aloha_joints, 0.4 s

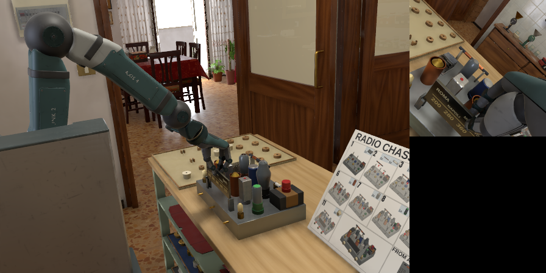R joints 81 2 134 6 4, 148 -435 964, 5 -2 -100, 10 -99 3, 0, tips 15 40 124, 21 55 125, 3 53 125. Torso joints 575. Base. Camera -818 -55 1422, 89 -32 -32, -37 -93 -8
[1.411, 0.036, 2.335, 0.098, 0.074, 0.00, 0.015, 0.040, 0.124, 0.021, 0.055, 0.125, 0.003, 0.053, 0.125, 0.575, 0.000, 0.000, 0.000]

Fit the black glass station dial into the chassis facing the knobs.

[1.412, 0.043, 2.330, 0.096, 0.073, 0.00, 0.014, 0.059, 0.117, 0.020, 0.044, 0.121, 0.004, 0.046, 0.121, 0.575, 0.000, 0.000, 0.000]
